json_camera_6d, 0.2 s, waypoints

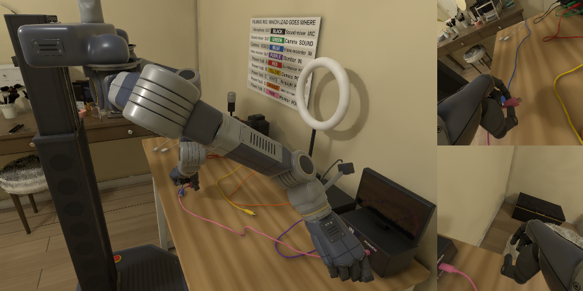R 272 255 552, 35 79 50, 30 41 -86, 11, tips 17 29 106, 17 65 108, 6 43 74, -10 40 66, -22 39 59. L -91 145 922, 19 81 55, 61 34 -71, 2, tips 17 -34 106, 20 -57 108, 6 -45 63, -10 -43 56, -22 -42 51. Base. Camera 567, 0 -91 -43
{"right": {"position": [0.272, 0.255, 0.552], "rotation": [0.889, -0.449, 0.092, 0.297, 0.411, -0.862], "gripper": 0.011, "thumb": [0.017, 0.029, 0.106], "index": [0.017, 0.065, 0.108], "middle": [0.006, 0.043, 0.074], "ring": [-0.010, 0.040, 0.066], "little": [-0.022, 0.039, 0.059]}, "left": {"position": [-0.091, 0.145, 0.922], "rotation": [0.770, -0.468, 0.434, 0.611, 0.342, -0.714], "gripper": 0.002, "thumb": [0.017, -0.034, 0.106], "index": [0.020, -0.057, 0.108], "middle": [0.006, -0.045, 0.063], "ring": [-0.010, -0.043, 0.056], "little": [-0.022, -0.042, 0.051]}, "base": [0.000, 0.000, 0.000]}

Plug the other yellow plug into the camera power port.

{"right": {"position": [0.272, 0.255, 0.552], "rotation": [0.889, -0.449, 0.092, 0.297, 0.411, -0.862], "gripper": 0.011, "thumb": [0.018, 0.028, 0.106], "index": [0.017, 0.065, 0.107], "middle": [0.007, 0.044, 0.074], "ring": [-0.010, 0.040, 0.066], "little": [-0.021, 0.039, 0.059]}, "left": {"position": [-0.082, 0.154, 0.929], "rotation": [0.820, -0.437, 0.371, 0.538, 0.364, -0.761], "gripper": 0.000, "thumb": [0.017, -0.038, 0.104], "index": [0.020, -0.051, 0.105], "middle": [0.006, -0.045, 0.063], "ring": [-0.011, -0.043, 0.055], "little": [-0.021, -0.041, 0.051]}, "base": [0.000, 0.000, 0.000]}
